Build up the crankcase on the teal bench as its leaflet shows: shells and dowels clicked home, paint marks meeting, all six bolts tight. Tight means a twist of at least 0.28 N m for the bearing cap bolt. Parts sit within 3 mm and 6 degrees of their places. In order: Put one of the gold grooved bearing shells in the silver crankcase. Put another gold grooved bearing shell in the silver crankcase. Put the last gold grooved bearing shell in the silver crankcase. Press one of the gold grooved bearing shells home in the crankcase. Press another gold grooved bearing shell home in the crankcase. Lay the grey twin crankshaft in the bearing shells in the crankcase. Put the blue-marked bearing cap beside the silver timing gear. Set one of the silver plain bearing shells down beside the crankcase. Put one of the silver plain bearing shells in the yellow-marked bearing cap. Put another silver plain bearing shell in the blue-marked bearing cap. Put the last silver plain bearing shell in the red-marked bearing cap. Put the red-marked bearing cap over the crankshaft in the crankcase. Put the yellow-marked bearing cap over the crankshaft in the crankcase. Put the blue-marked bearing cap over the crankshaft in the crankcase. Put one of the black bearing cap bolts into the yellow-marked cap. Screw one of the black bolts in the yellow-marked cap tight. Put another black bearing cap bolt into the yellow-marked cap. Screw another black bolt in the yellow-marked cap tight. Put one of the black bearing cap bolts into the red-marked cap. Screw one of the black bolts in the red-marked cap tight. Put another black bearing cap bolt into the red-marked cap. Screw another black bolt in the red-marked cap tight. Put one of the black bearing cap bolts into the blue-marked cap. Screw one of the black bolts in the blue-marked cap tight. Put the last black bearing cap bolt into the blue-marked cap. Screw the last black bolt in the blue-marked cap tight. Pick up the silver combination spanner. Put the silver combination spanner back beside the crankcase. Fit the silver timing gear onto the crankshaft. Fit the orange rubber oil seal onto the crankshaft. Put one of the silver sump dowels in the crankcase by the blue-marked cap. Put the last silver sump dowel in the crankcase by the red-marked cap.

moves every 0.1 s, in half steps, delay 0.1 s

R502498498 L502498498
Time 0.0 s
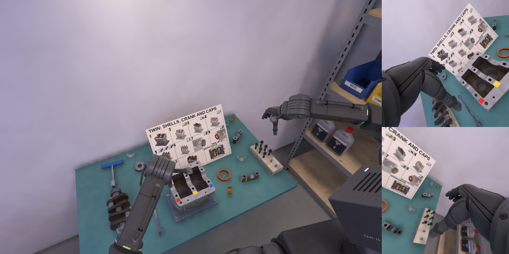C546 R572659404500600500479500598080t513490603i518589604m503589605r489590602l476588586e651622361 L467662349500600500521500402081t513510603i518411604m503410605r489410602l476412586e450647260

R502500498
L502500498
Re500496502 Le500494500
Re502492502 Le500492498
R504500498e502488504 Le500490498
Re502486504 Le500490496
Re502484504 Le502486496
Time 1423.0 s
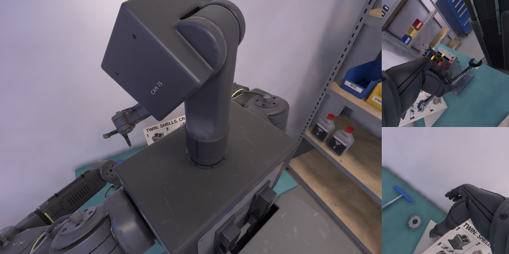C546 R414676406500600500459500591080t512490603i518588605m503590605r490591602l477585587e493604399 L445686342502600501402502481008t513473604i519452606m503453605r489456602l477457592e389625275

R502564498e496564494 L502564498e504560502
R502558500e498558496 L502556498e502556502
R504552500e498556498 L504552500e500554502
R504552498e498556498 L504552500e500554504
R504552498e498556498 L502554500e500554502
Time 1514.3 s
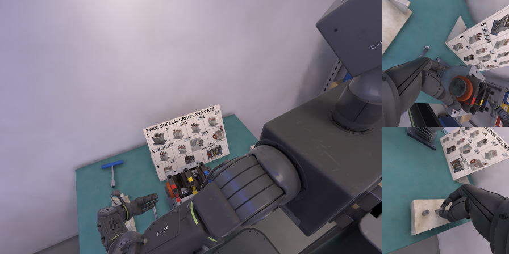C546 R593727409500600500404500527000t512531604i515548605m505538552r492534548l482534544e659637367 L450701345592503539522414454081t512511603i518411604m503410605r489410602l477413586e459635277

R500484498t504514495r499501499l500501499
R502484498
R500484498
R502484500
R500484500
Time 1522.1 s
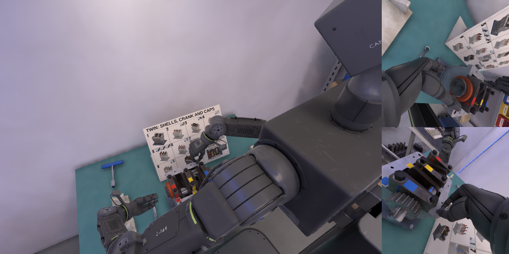C546 R494694385500600501406500467000t513531604i513548605m505538552r491536547l482535543e589648386 L450701345592503539522414454081t512511603i518411604m503410605r489410602l477413586e459635277

hold
R502498500
R500496500
hold
R500498500
R500500500
R502502500
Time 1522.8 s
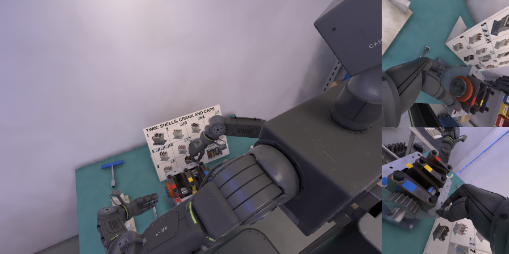C546 R494694385500600501406500467000t512531604i513548605m505538552r491536547l482535543e589648386 L450701345592503539522414454081t512511603i518411604m503410605r489410602l477413586e459635277

R502504500
hold
R502506500
R502506500
R504506500
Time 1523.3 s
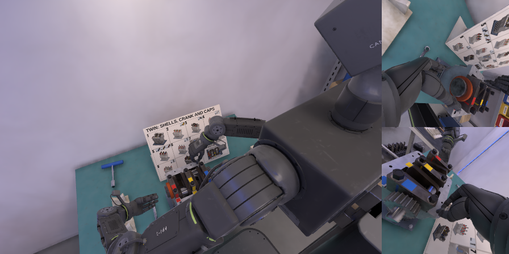C546 R493694385500600501406500467000t512531604i513548605m505538552r491536547l482535543e588648386 L450701345592503539522414454081t512511603i518411604m503410605r489410602l477413586e459635277

R504506500
R504508500
R504498500
Rt502514495
hold
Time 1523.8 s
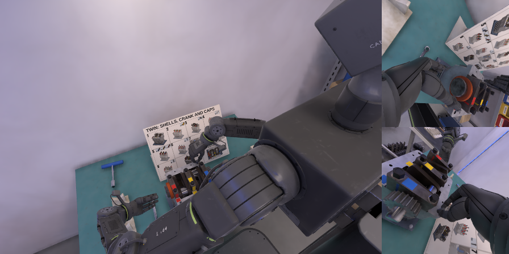C546 R494695385500600501406500467000t512531604i513548605m505538552r491536547l482535543e588648386 L450701345592503539522414454081t512511603i518411604m503410605r489410602l477413586e459635277

hold
hold
hold
hold
hold
hold
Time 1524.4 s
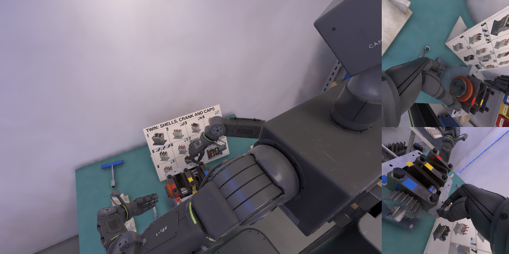C546 R494695385500600501406500467000t512531604i513548605m505538552r491536547l482535543e589648386 L450701345592503539522414454081t512511603i518411604m503410605r489410602l477413586e459634277

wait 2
Rt502519492i503482492
R504498498t503524489i504477488
R504500498i504476488
Ri502476487
R504502498t505523489
R504504498i504476488
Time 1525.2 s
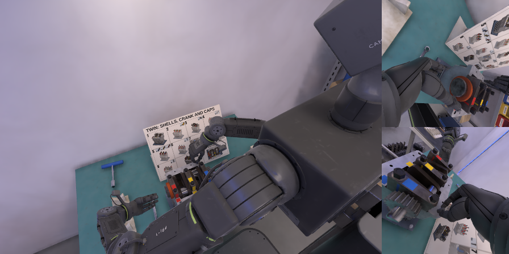C546 R494695385500600501406500467000t511532604i514548605m505538552r491536547l482535543e589648386 L450701345592503539522414454081t512511603i518411604m503410605r489410602l477413586e459634277

hold
R504506500
R504506500
R504508500
hold
